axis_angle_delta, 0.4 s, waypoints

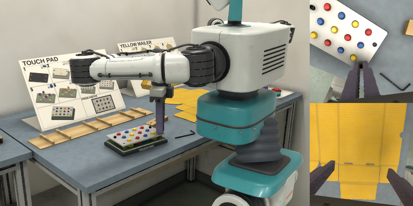R 332 -347 949, 0 0 -100, -97 23 0, 126. L 291 87 875, 0 0 -100, 43 -90 0, 9. Base. Camera -446 1027 1354, 60 -74 -30, -78 -63 0

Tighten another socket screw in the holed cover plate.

right position: 0.0 0.0 0.0
left position: 0.0 0.0 0.0; rotation: -0.01 -0.01 1.00 1.2; gripper: 2.4
base: 0.0 0.0 0.0
